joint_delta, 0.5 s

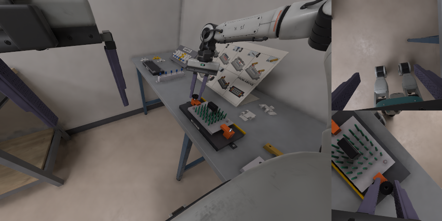R joints -49 135 34 75 -45 82 60, 491 -370 77, -13 16 -98, 77 64 0, 31. L joints 111 14 -68 90 -67 115 -94, 371 30 248, 0 0 -100, 0 -100 0, 128. Torso joints 280. Base. Head -26 43. Camera 145 -36 404, 66 -32 -68, -44 -90 0

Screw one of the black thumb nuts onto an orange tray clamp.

R542486454539522444692469 E501500
